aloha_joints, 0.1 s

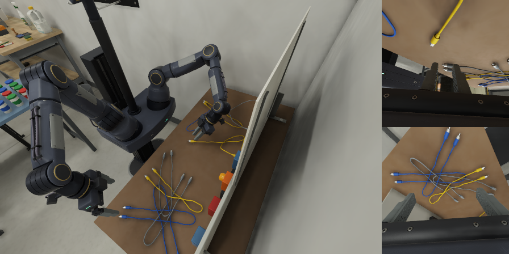R joints 13 9 -29 88 6 73 -100, 379 -458 1059, 17 24 -96, -83 56 0, 110. L joints 19 60 44 90 -23 66 -100, 422 23 887, -43 -47 -77, 74 -67 0, 25. Torso joints 513. Base. Camera 753 -469 1652, -39 53 -76, 85 53 -6
[0.339, 1.053, 0.760, 1.565, -0.395, 1.152, -1.743, 0.23, 0.228, 0.149, -0.504, 1.541, 0.113, 1.274, -1.747, 1.00, 0.513, 0.000, 0.000, 0.000]

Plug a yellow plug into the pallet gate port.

[0.305, 1.088, 0.764, 1.530, -0.430, 1.255, -1.836, 0.23, 0.228, 0.149, -0.504, 1.541, 0.113, 1.274, -1.747, 1.00, 0.513, 0.000, 0.000, 0.000]
